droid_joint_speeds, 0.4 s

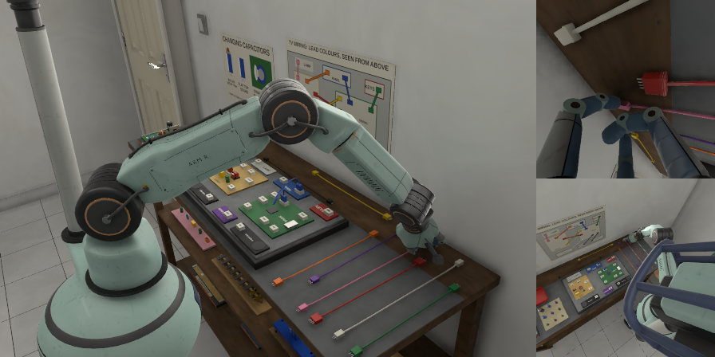R joints 26 58 77 -120 -33 -28, 658 -198 13, 49 26 -83, -65 75 -15, 26, tips 0 -17 140, -17 -10 104, -23 13 147. Torso joints 320. Base. Camera -118 -802 758, 43 76 -49, 84 -53 -8

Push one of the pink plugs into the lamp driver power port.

[0.00, 0.02, -0.01, 0.01, 0.00, -0.01, 0.86, 0.000, 0.021, -0.002, 0.000, 0.000, 0.000, 0.021, -0.010, 0.000, 0.000, 0.000, 0.000, 0.000]
